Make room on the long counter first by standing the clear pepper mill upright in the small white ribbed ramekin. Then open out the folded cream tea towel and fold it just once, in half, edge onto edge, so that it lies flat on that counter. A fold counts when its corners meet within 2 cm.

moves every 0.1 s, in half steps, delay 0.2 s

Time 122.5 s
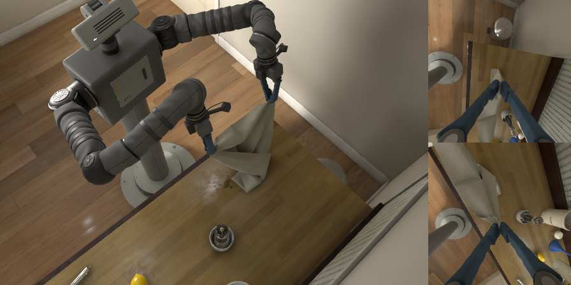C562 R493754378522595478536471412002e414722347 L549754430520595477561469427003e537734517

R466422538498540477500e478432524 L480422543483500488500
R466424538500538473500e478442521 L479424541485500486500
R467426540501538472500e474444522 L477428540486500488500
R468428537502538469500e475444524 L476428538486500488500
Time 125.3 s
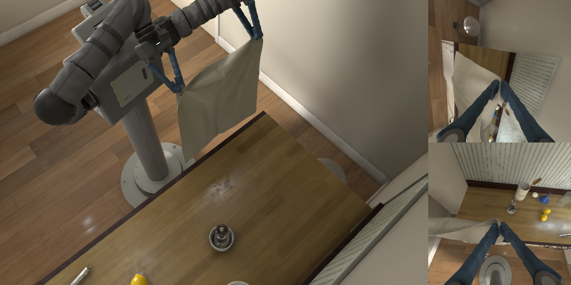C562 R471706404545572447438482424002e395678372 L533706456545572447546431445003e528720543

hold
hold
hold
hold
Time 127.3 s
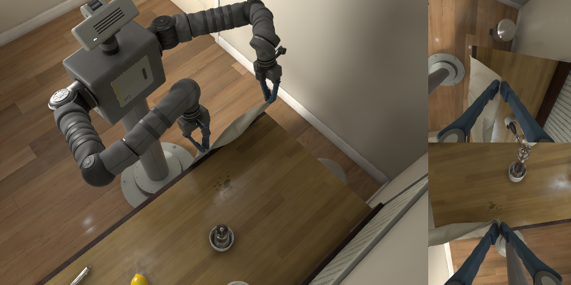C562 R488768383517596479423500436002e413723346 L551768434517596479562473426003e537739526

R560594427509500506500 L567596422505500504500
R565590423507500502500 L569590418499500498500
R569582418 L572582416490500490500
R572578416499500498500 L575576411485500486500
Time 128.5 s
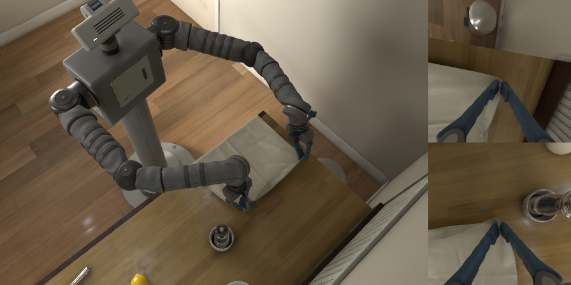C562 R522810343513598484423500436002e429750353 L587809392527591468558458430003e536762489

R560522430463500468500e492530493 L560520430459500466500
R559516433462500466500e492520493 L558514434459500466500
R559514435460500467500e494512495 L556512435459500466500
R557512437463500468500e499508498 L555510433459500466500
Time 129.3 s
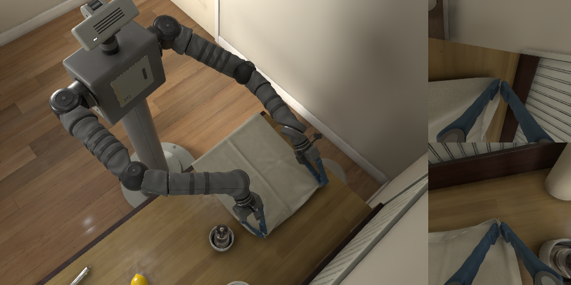C562 R541818320541576449423500436002e431758356 L606817369553556436536417457003e529782482

R540506460462500466500e516512518 L536510458486498488500
R535504466463500468500e521506524 L529510466
R524500479472498476500e517502520 L520504477
R513496490485498486500
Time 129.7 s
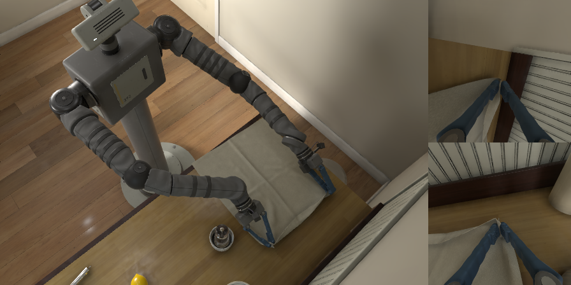C562 R548820311553554435423500436002e433760358 L613820361558542430527409468003e524785473

hold
hold
L502498499
hold
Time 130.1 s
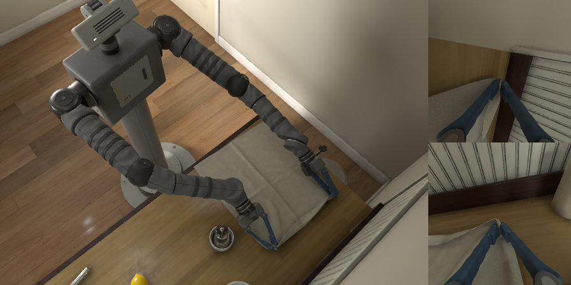C562 R550820309558544431423500436002e435760360 L615820359559541430526409469003e521782466

hold
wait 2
R500510500 L502506499
R499518498500500500507 L503510498500500500510
R499520498 L503510498500500500506
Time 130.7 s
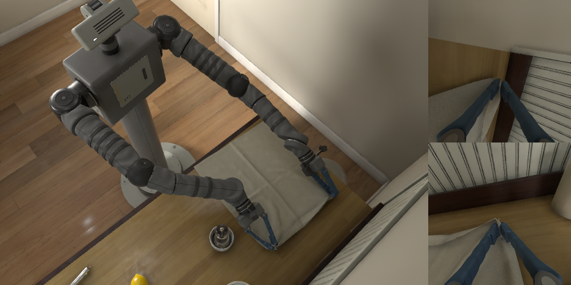C562 R550820309558544431423500436002e435760360 L615820359559541430526409469003e521782466

R498514497500500500514 L503508498500500500512
R495508496
R494504495500500500511 L502500496500500500504
R494498495 L505492494499496498500
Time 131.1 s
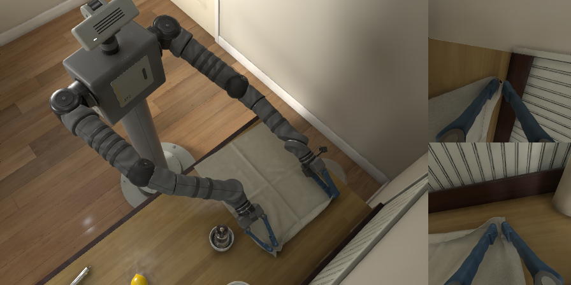C562 R550823309558544431423500436016e435762361 L615821358559541430526409469013e520781464

R495492496500500500503e498484494 L508482491496494495514
R497474500 L510466490492492493500
R501454504 L512452489490490490507
R507432512 L510438487487490490500
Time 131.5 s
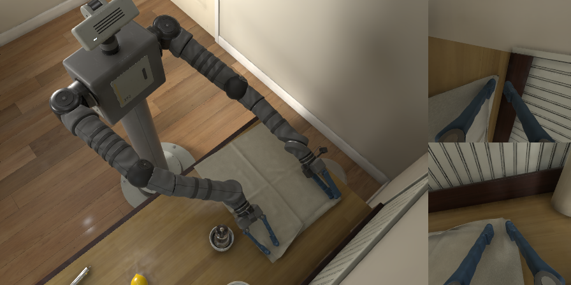C562 R549823308558544431423500436030e434762360 L616820357560540431526408470021e519780462

R509424518 L512432489489490488500
R508440514 L508448491
hold
R501490502
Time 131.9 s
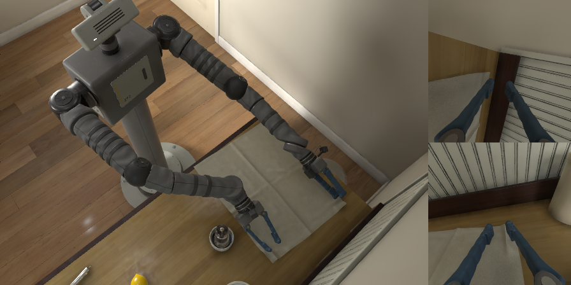C562 R550813310558544431423500436030e434754358 L618811355566532432522405477028e519780462

L502498499
hold
hold
R485498524504492512500 L487496522509500508500
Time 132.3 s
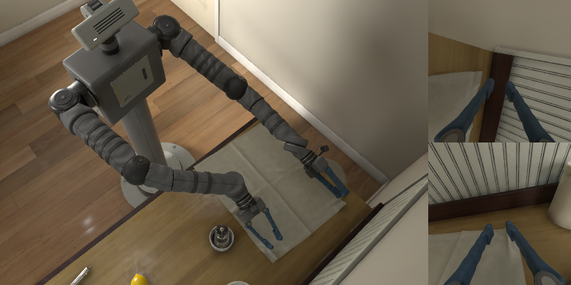C562 R550809311558544431423500436030e434752358 L618808355567530432521405479028e519780461

R471494547509484526500 L469494546520502517500
R457488563514478535500 L454494565529504526500e559492605
R453486568516476538500 L446498568534508529500e559462595
R452488569516476538500 L445500569536508531500e552446579
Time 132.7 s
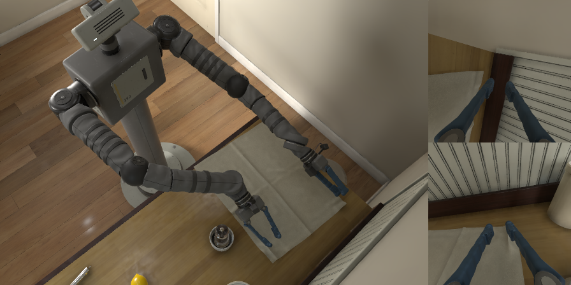C562 R549809313558546433425498434030e432749356 L617807356567533433523405477028e522781467

R453488571516476538500 L444500572536508531500e543442563
R451488572517476540500 L444498572536508531500e533444550
R453488571517476540500 L444498572536508531500
R450488570517476540500 L446496571536508531500
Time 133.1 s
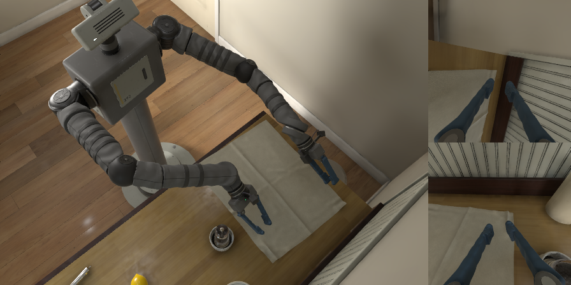C562 R540807325554565446437488423030e426738352 L608806369557556440537417457028e531775481

R450488570517476540500 L446494571537508532500
R450488570516476541500 L446492571537506532500
R451488572516474541500 L446492571537506532500
R450486573517474540500 L445492574536506531500
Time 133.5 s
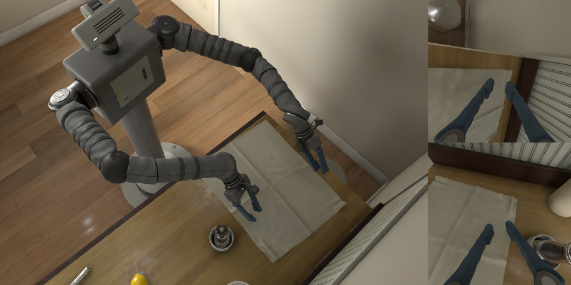C562 R532805337544580459451483414030e424730352 L599806381544575452547434441028e535766488

R449488571517476540500 L445494574536506531500
R444490572517476540500 L444496575536508531500
R443496573516476538500 L442498576534506529500
R438500574511468532500 L440500580528504524500
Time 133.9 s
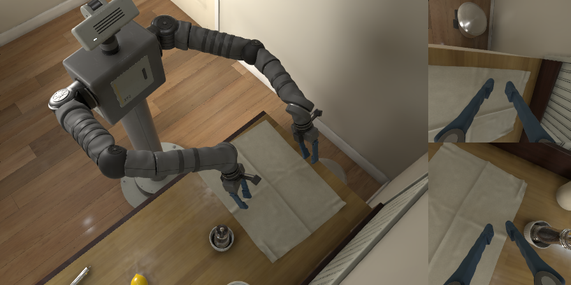C562 R524803349530591472468482407030e424725354 L590804393529590467554456428028e536757489

R434506575510462523500 L438504584522502519500
R429512576509458518500 L435510587515502514500e510500570
R427516575508456514500e470482483 L435514589514500512500e509506578
R425520577508456514500 L433516591511500512500
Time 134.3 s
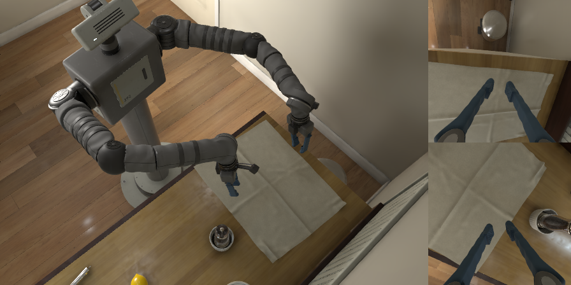C562 R514802361516597483488485402030e423721355 L580805406516597482556476421028e537752494

R423522578508456514500 L434516592511500512500
R422522576506456515500 L433518593511500512500
R421522577506454515500 L433520591514500512500
R421522577508454514500 L431518592514500512500
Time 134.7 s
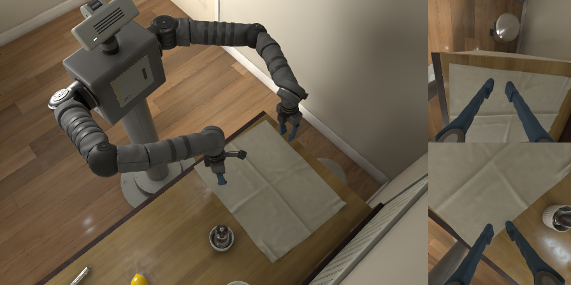C562 R501805374512599490515488402030e418718352 L570807421511599488557484420028e539753508

R422524576508454514500 L431518592511500512500
R422524576508456514500 L433518593511500512500
R427522573508458514500 L436518588511500512500
R447514553506470511500 L454512562
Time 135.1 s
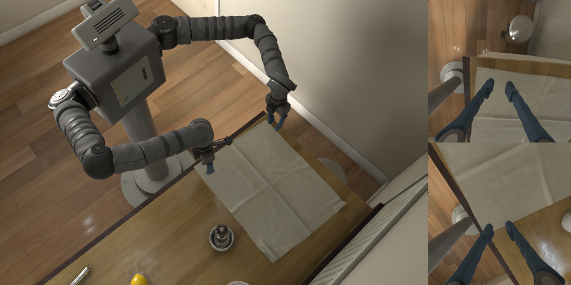C562 R490809385507600495538493408030e415718350 L560809434506600494558492419028e538753521

R470508527
L491502512
hold
hold
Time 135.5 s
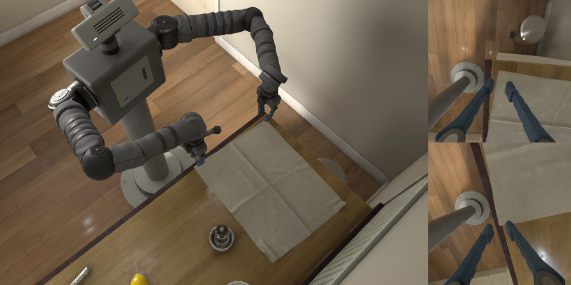C562 R478812396501600500558499418030e415718350 L550812448501600499558499419028e537753530

hold
R503532500 L499532498
R506560501 L498560497
R506576501 L496576495
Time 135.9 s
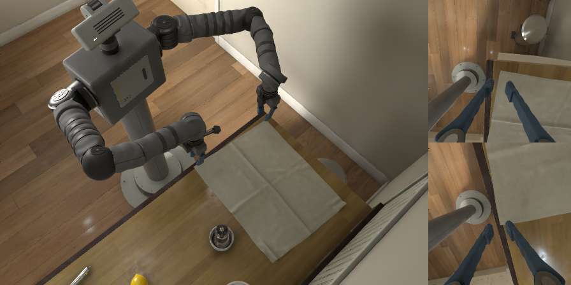C562 R478812397500600500558500419030e415718350 L550812448500600500558500419028e537753531

R504566502 L499566496
R501548502 L499548498
R500532500 L500532500
R502518496 L500518500
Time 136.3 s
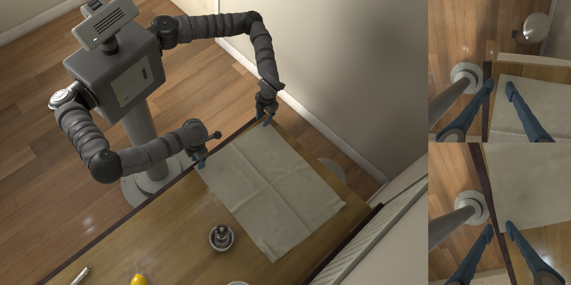C562 R479823397500600500558500419030e418725349 L549823447500600500558500419028e537758530

R504508495500500500496
R509504488
R512504483
R511504484
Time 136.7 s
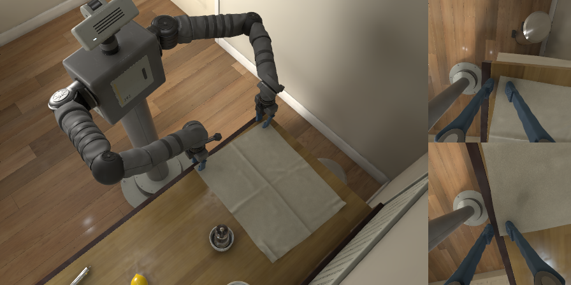C562 R479826396500600500558500419030e419727349 L550826447500600500558499419028e536759530

hold
hold
R500504497500500500494 L500506500501500502492
hold
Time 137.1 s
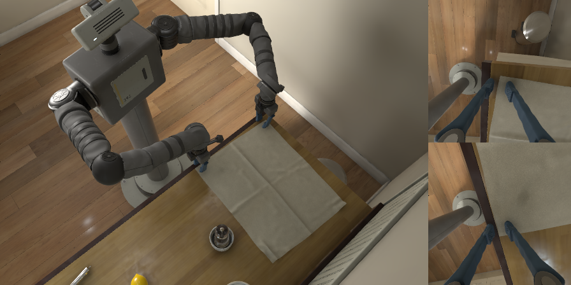C562 R481826394500600500558500419026e419727349 L550826447501600499558499419028e536760530

hold
hold
hold
R500504500500500500494 L498506501501500502493
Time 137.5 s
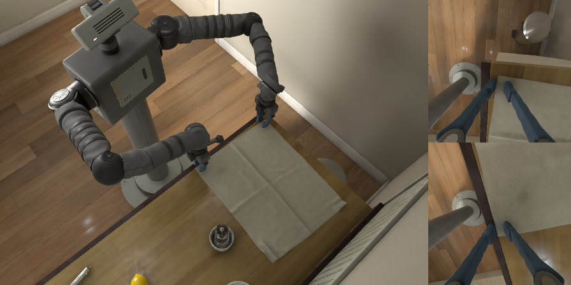C562 R481826394500600500558500419019e419727349 L550826447500600500558499419020e536760530

hold
R498504501
hold
R498504501501500502495 L498506501500502500495
R500506500
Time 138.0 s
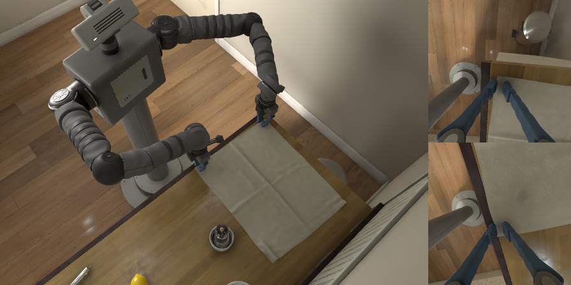C562 R481826394500600500558499419013e419727349 L550826447500600500558500419013e536760530

R500504500501500502497
hold
R500504500500500500506
hold
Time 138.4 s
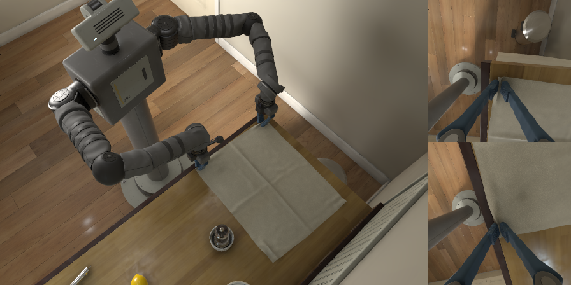C562 R481827394500600500558500419002e419727349 L550826447500600499558499418006e536760530

hold
hold
hold
hold
